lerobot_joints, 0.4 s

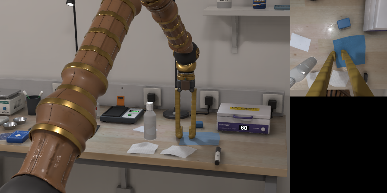R joints -37 46 81 0 53 -14, 819 611 22, 0 0 -100, 79 -62 0, 23. Camera -209 -875 654, 48 84 -26, 87 -50 -1
{"j1.pos": -37.4, "j2.pos": 46.3, "j3.pos": 80.9, "j4.pos": -0.1, "j5.pos": 53.0, "j6.pos": -14.4, "grip.pos": 17}

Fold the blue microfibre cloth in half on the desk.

{"j1.pos": -37.5, "j2.pos": 46.4, "j3.pos": 80.9, "j4.pos": -0.2, "j5.pos": 52.8, "j6.pos": -14.3, "grip.pos": 9}
